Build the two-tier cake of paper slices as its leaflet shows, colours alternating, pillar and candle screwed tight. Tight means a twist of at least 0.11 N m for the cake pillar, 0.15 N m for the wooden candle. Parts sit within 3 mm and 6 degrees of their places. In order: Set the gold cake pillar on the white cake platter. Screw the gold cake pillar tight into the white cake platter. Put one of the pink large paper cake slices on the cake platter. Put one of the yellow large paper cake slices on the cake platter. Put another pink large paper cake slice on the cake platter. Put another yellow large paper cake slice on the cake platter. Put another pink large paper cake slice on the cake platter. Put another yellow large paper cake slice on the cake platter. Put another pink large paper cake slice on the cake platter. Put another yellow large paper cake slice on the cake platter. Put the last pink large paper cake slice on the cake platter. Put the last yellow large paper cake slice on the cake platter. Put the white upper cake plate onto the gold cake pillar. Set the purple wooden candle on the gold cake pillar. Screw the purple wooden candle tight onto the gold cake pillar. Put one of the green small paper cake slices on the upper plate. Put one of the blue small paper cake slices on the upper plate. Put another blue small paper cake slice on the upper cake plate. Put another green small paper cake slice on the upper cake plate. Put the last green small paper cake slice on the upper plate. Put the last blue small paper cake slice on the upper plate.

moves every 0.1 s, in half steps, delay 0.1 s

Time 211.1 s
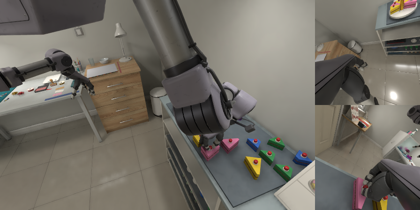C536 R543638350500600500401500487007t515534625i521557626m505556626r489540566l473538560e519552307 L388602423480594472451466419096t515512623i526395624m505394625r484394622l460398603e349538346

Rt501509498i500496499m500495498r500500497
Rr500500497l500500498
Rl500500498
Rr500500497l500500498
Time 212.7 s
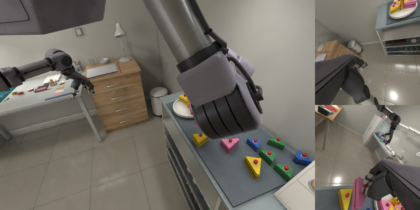C536 R537609375498600501405497532005t515537624i521558625m505556625r488543556l472540551e525547301 L388602423480594472451466419096t515512623i526395624m505394625r484394622l460398603e349538345

R474500603504534501500
R477500599504534501500
R477498599502534501500
R473496605502534499500
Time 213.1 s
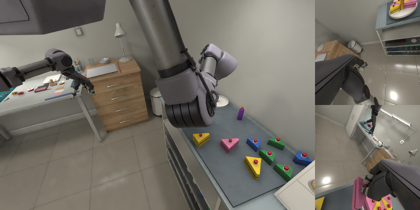C536 R532609398496600503417495556005t515537624i521558625m505556625r488543556l472540551e513556318 L388602423480594473451466419096t515512623i526395624m505394625r484394622l460398603e349538345

R471498606502528499500
R472502602502518501500
R474502601502510499500
R474500603501504498500
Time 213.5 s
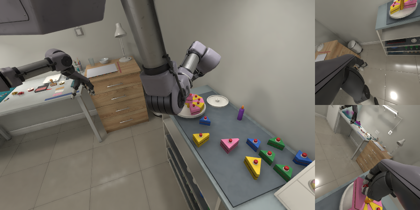C536 R526609421497600505430494572005t515537624i521558625m505556625r488543556l472540551e501560338 L388602423480594473451466419096t515512623i526395624m505394625r484394622l460398603e349538345

R476508593
R481526576
R488540551
R495542526
